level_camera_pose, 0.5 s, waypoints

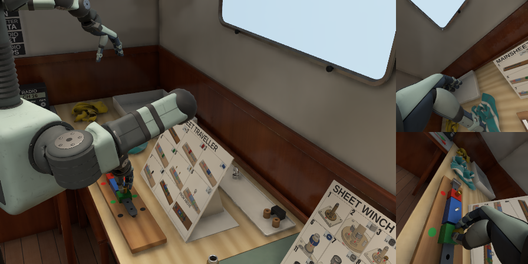R -234 767 1095, 0 100 0, 5 0 100, 10, tips 13 29 104, 18 49 105, 3 53 105, -11 46 102. L -291 380 1315, 0 100 0, -61 0 -79, 81, tips 13 10 103, 18 -89 104, 3 -89 105, -11 -90 102. Base. Camera 1660, 1 45 89, 100 -3 0
R442692524500600500505500600010t500500500i500500500m500500500r500500500 L427595579500600500439500421081t500500500i500500500m500500500r500500500 B500500500

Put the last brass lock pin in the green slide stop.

R441693524500600500505500600000t499512496i500496499m500492497
